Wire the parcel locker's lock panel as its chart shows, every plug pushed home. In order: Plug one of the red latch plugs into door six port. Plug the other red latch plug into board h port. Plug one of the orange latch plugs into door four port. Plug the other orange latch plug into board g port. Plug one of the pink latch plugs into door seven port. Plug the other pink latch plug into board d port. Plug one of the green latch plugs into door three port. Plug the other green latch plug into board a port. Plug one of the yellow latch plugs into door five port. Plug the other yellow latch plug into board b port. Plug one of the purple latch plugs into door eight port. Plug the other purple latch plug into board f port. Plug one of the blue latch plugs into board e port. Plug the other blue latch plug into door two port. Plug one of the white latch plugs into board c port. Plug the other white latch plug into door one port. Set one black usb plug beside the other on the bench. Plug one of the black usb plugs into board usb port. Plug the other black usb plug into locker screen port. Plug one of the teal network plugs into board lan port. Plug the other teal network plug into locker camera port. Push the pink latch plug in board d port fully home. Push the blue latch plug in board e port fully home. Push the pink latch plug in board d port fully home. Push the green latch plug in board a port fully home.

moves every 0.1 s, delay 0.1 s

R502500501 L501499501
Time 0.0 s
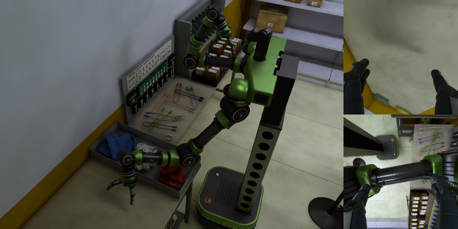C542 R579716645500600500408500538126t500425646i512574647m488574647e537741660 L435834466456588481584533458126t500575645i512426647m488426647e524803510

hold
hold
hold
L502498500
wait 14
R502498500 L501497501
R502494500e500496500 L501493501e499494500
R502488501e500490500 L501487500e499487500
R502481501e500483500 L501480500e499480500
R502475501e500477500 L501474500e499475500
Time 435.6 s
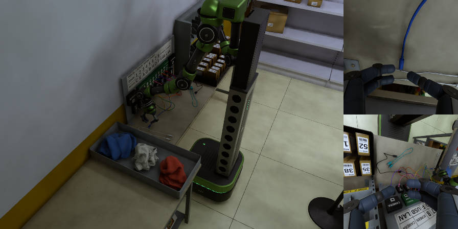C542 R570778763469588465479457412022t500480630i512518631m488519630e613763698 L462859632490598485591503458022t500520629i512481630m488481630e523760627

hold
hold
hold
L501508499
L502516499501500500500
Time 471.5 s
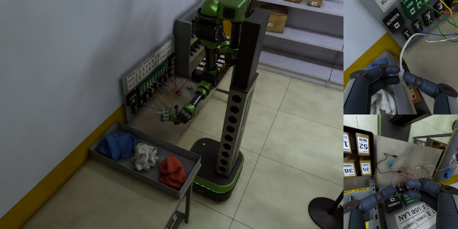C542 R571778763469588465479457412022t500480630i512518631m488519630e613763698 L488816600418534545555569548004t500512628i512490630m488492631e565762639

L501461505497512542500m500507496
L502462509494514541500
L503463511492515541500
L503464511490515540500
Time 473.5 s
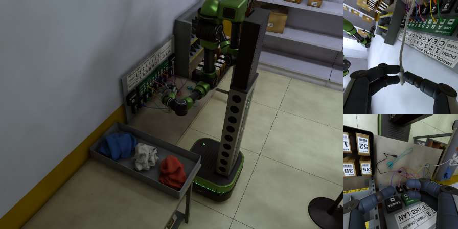C542 R571778763469588465479457412022t500480630i512518631m488519630e613763698 L497760615496504600402520495004t500512628i512490630m488492631e562763632

L509449509484504523500t500491495i500507496m500509495
L509440508t500490494m500510494
L507441505497501504500i500508495
L504449503
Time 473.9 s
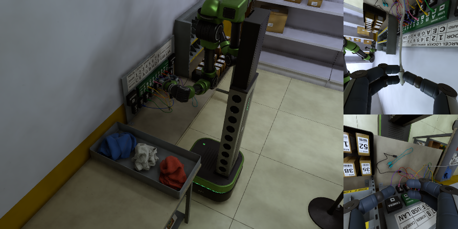C542 R571778763469588465479457412022t500480630i512518631m488519630e613763698 L500743618497518598400500497004t500512628i512490630m488492631e562764631

L502461501
L501471500t500492495i500507496m500509494
L501482500t500494497i500506497m500507496
hold
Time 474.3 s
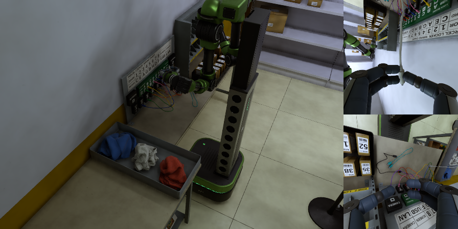C542 R571778763469588465479457412022t500480630i512518631m488519630e613763698 L500732618497518598400500497004t500512628i512490630m488492631e559764627

hold
hold
hold
hold
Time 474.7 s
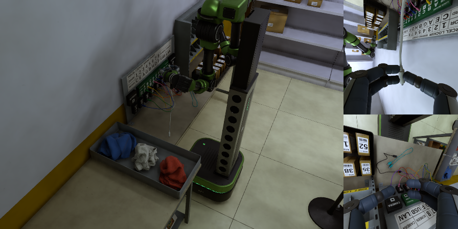C542 R571778763469588465479457412022t500480630i512518631m488519630e613763698 L500731618497518598400500497004t500512628i512490630m488492631e559764627

hold
hold
hold
hold
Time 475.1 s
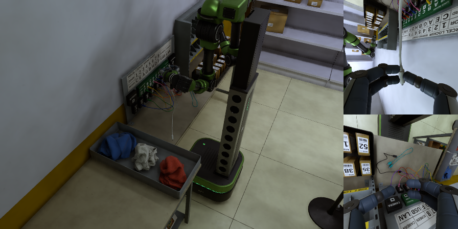C542 R571778763469588465479457412022t500480630i512518631m488519630e613763698 L500731618497517598400500497004t500512628i512490630m488492631e559764627

hold
hold
hold
hold
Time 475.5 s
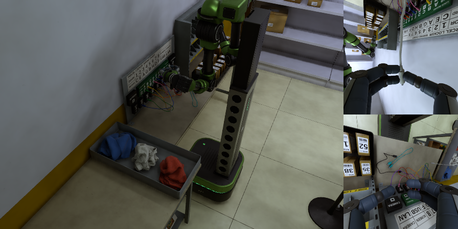C542 R571778763469588465479457412022t500480630i512518631m488519630e613763698 L500731618497517598400500497004t500512628i512490630m488492631e559764627

hold
hold
hold
hold
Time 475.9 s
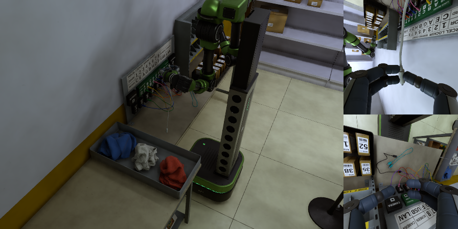C542 R571778763469588465479457412022t500480630i512518631m488519630e613763698 L500731618497517598400500497004t500512628i512490630m488492631e559764627

hold
hold
hold
hold
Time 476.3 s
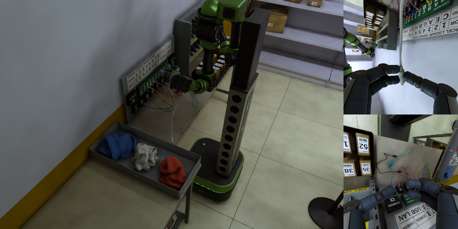C542 R571778763469588465479457412022t500480630i512518631m488519630e613763698 L500731618497517598400500497004t500512628i512490630m488492631e559764627

hold
hold
hold
hold
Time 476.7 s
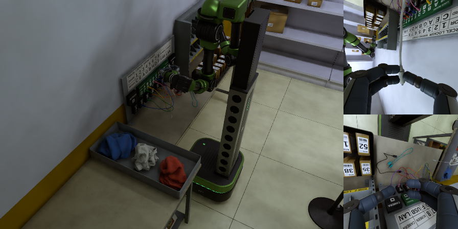C542 R571778763469588465479457412022t500480630i512518631m488519630e613763698 L500731618497517598400500497004t500512628i512490630m488492631e559764627

hold
hold
hold
hold
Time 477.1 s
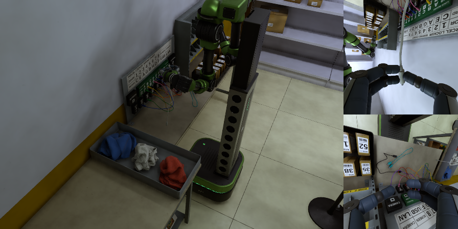C542 R571778763469588465479457412022t500480630i512518631m488519630e613763698 L500731618497517598400500497004t500512628i512490630m488492631e559764627

hold
hold
hold
hold
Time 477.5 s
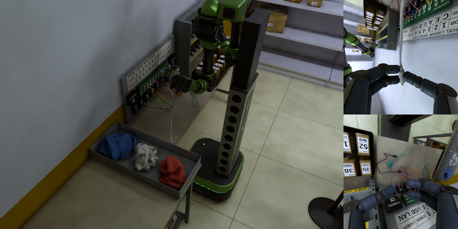C542 R571778763469588465479457412022t500480630i512518631m488519630e613763698 L500731618497517598400500497004t500512628i512490630m488492631e559764627

hold
hold
hold
hold
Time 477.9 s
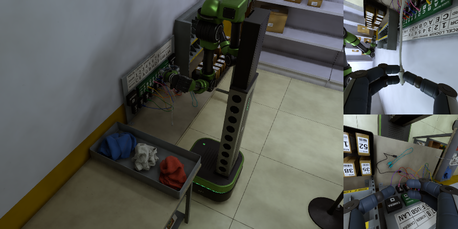C542 R571778763469588465479457412022t500480630i512518631m488519630e613763698 L500731618497517598400500497004t500512628i512490630m488492631e559764627

hold
hold
hold
hold
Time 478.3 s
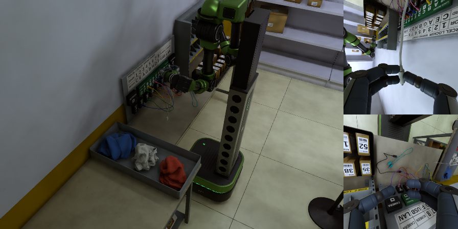C542 R571778763469588465479457412022t500480630i512518631m488519630e613763698 L500731618497517598400500497004t500512628i512490630m488492631e559764627

hold
hold
hold
hold
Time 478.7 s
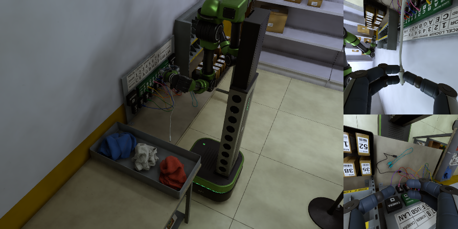C542 R571778763469588465479457412022t500480630i512518631m488519630e613763698 L500731618497517598400500497004t500512628i512490630m488492631e559764627

hold
hold
hold
hold
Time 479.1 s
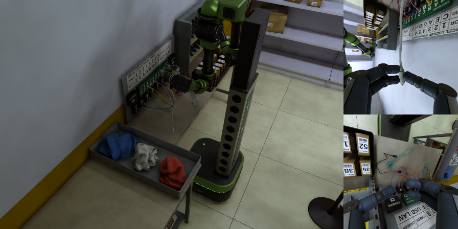C542 R571778763469588465479457412022t500480630i512518631m488519630e613763698 L500731618497517598400500497004t500512628i512490630m488492631e559764627

hold
hold
hold
hold
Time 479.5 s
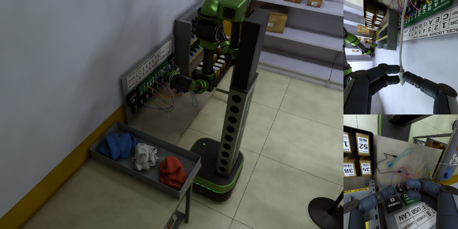C542 R571778763469588465479457412022t500480630i512518631m488519630e613763698 L500731618497517598400500497004t500512628i512490630m488492631e559764627

hold
hold
hold
hold
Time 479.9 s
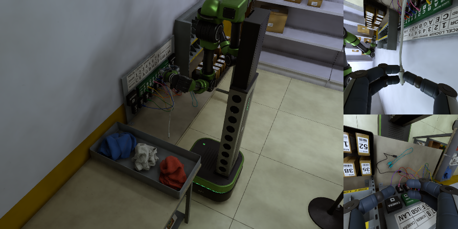C542 R571778763469588465479457412022t500480630i512518631m488519630e613763698 L500731618497517598400500497004t500512628i512490630m488492631e559764627

hold
hold
hold
hold
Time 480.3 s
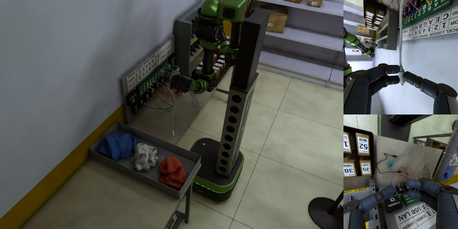C542 R571778763469588465479457412022t500480630i512518631m488519630e613763698 L500731618497517598400500497004t500512628i512490630m488492631e559764627

hold
hold
hold
hold
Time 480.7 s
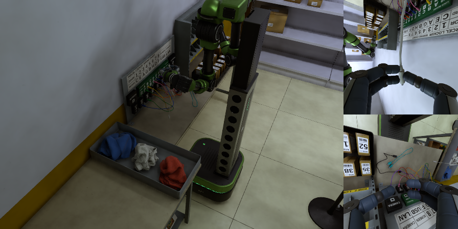C542 R571778763469588465479457412022t500480630i512518631m488519630e613763698 L500731618497517598400500497004t500512628i512490630m488492631e559764627

hold
hold
hold
hold
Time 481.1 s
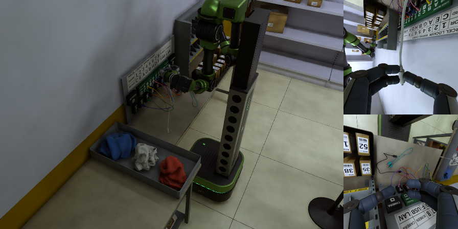C542 R571778763469588465479457412022t500480630i512518631m488519630e613763698 L500731618497517598400500497004t500512628i512490630m488492631e559764627

hold
hold
hold
hold
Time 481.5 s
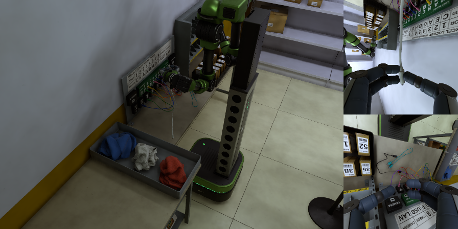C542 R571778763469588465479457412022t500480630i512518631m488519630e613763698 L500731618497517598400500497004t500512628i512490630m488492631e559764627

hold
hold
hold
hold
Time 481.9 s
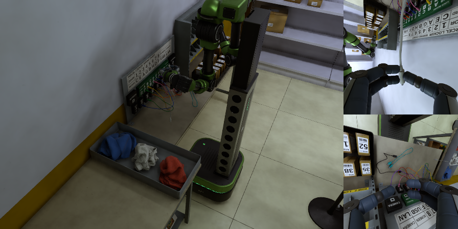C542 R571778763469588465479457412022t500480630i512518631m488519630e613763698 L500731618497517598400500497004t500512628i512490630m488492631e559764627

hold
hold
hold
hold
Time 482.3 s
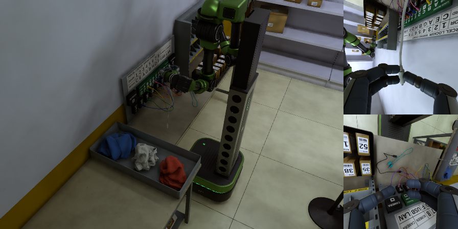C542 R571778763469588465479457412022t500480630i512518631m488519630e613763698 L500731618497517598400500497004t500512628i512490630m488492631e559764627

hold
hold
hold
hold
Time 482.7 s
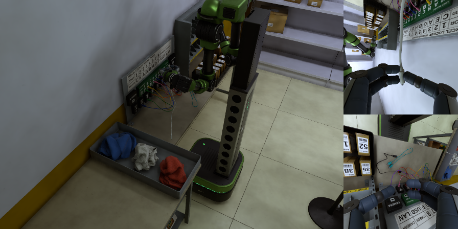C542 R571778763469588465479457412022t500480630i512518631m488519630e613763698 L500731618497517598400500497004t500512628i512490630m488492631e559764627

hold
hold
hold
hold
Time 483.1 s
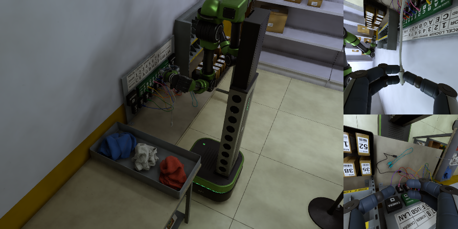C542 R571778763469588465479457412022t500480630i512518631m488519630e613763698 L500731618497517598400500497004t500512628i512490630m488492631e559764627

hold
hold
hold
hold
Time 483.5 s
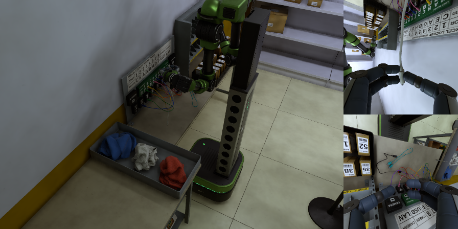C542 R571778763469588465479457412022t500480630i512518631m488519630e613763698 L500731618497517598400500497004t500512628i512490630m488492631e559764627

hold
hold
hold
hold
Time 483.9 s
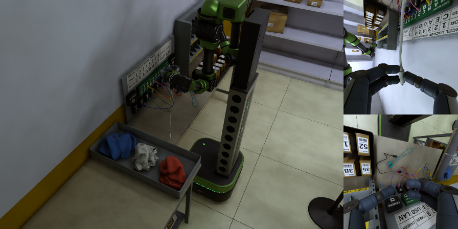C542 R571778763469588465479457412022t500480630i512518631m488519630e613763698 L500731618497517598400500497004t500512628i512490630m488492631e559764627

hold
hold
hold
hold
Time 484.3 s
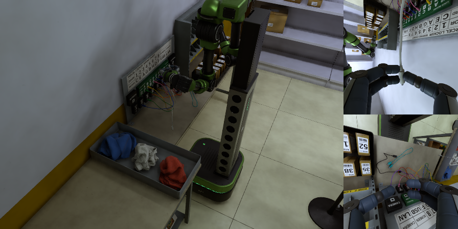C542 R571778763469588465479457412022t500480630i512518631m488519630e613763698 L500731618497517598400500497004t500512628i512490630m488492631e559764627

hold
hold
hold
hold
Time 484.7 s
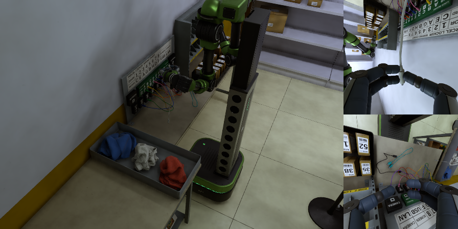C542 R571778763469588465479457412022t500480630i512518631m488519630e613763698 L500731618497517598400500497004t500512628i512490630m488492631e559764627

hold
hold
hold
hold
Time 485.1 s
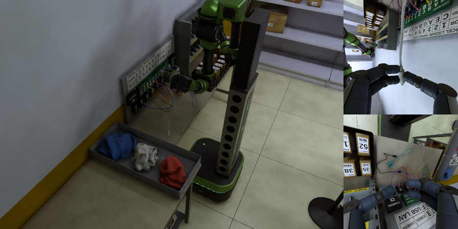C542 R571778763469588465479457412022t500480630i512518631m488519630e613763698 L500731618497517598400500497004t500512628i512490630m488492631e559764627

hold
hold
hold
hold
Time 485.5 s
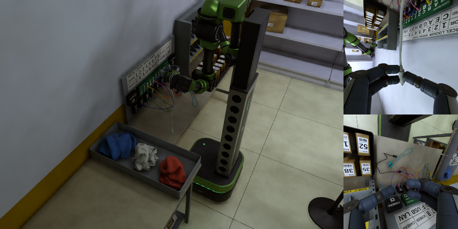C542 R571778763469588465479457412022t500480630i512518631m488519630e613763698 L500731618497517598400500497004t500512628i512490630m488492631e559764627

hold
hold
hold
hold
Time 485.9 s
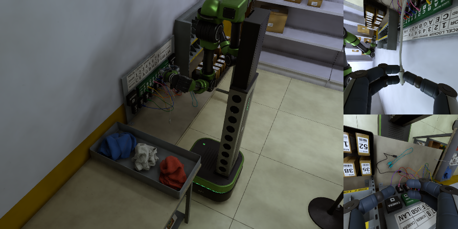C542 R571778763469588465479457412022t500480630i512518631m488519630e613763698 L500731618497517598400500497004t500512628i512490630m488492631e559764627

hold
hold
hold
hold
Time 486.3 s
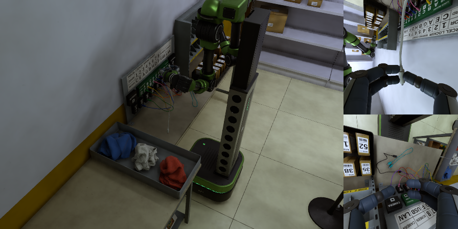C542 R571778763469588465479457412022t500480630i512518631m488519630e613763698 L500731618497517598400500497004t500512628i512490630m488492631e559764627

hold
hold
hold
hold
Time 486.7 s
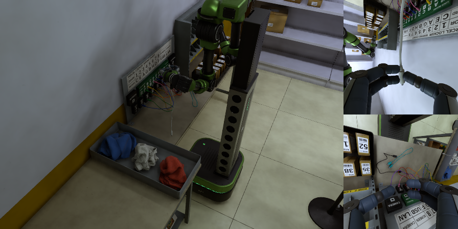C542 R571778763469588465479457412022t500480630i512518631m488519630e613763698 L500731618497517598400500497004t500512628i512490630m488492631e559764627

hold
hold
hold
hold
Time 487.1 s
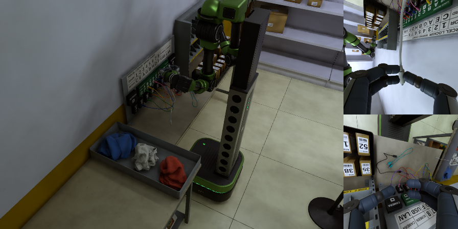C542 R571778763469588465479457412022t500480630i512518631m488519630e613763698 L500731618497517598400500497004t500512628i512490630m488492631e559764627

hold
hold
hold
L501500501
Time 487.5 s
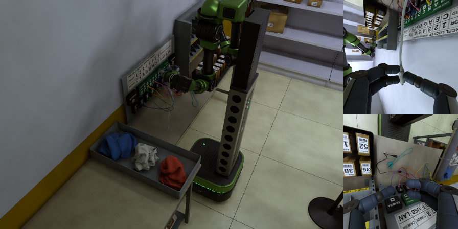C542 R571778763469588465479457412022t500480630i512518631m488519630e613763698 L500731618497517598400500497004t500512628i512490630m488492631e559764627

L500504508501502496500
L498509519502505491500
L496515531501508484500
L495521541500509479500
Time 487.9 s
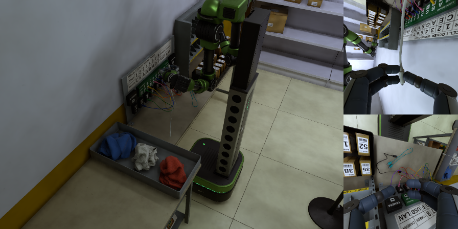C542 R571778763469588465479457412022t500480630i512518631m488519630e613763698 L499735625505516599401512503004t500512628i512490630m488492631e561764628

L494528547497509473500t500492496m500508495
L493534550493507469500t500491495i500508496m500509495
L493539550488505468500t500490494i500508495m500510494
L493543548483503468500
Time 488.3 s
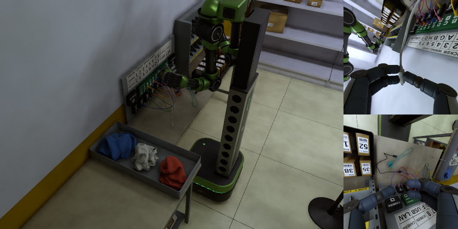C542 R571778763469588465479457412022t500480630i512518631m488519630e613763698 L497746641520519596411545509004t500512628i512490630m488492631e567763628

L493545546478500470500
L492546545474498474500
L491546544471496478500
L491546543469494483500
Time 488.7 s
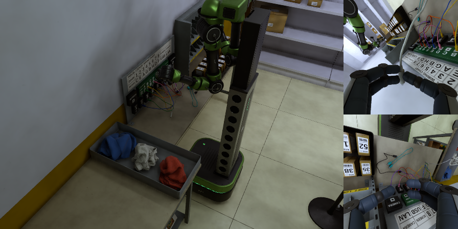C542 R571778763469588465479457412022t500480630i512518631m488519630e613763698 L495760654527535590427568495004t500512628i512490630m488492631e569764621

L490547542468493488500
L489548541467492493500
L488548540467491497500
L488548540468491501500
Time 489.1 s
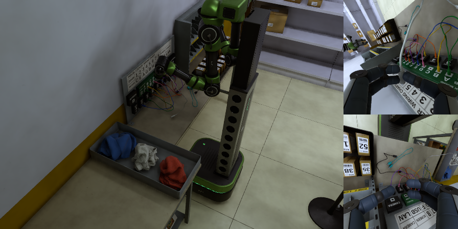C542 R571778763469588465479457412022t500480630i512518631m488519630e613763698 L491776668526562574437569464004t500512627i512490630m488492631e565764615

L487549539469491505500
L487550538469492508500
L487551537470493511500
L487551536471494512500
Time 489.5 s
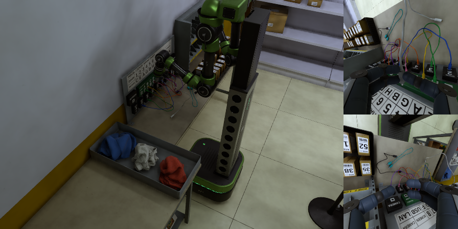C542 R570778763469588465479457412022t500480630i512518631m488519630e613763698 L486796682514588546438544435004t500512627i512490630m488492631e555765616

L486552533472495513500
L484553529472496512500
L480550526475497510500
L476544524478498508500
